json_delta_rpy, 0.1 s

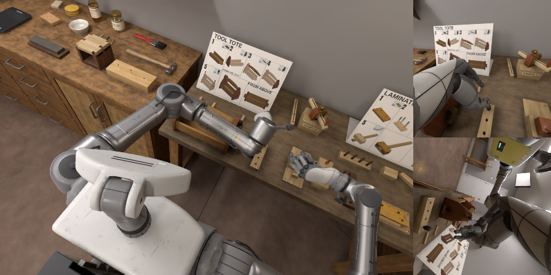R 535 -343 1096, 76 59 -27, -59 80 9, 18, tips 15 27 134, 16 74 135, 7 47 80, -11 43 71. L 651 -224 1027, 27 -40 -87, -85 -53 -2, 18, tips 15 -27 134, 16 -75 136, 7 -47 80, -11 -44 71. Base. Camera -10 -150 1815, 52 16 -84, 43 -90 10

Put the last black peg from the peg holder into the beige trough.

{"left": {"position": {"x": 0.7, "y": -1.1, "z": -17.5}, "rotation": {"roll": -1.0, "pitch": -0.1, "yaw": 1.1}}}
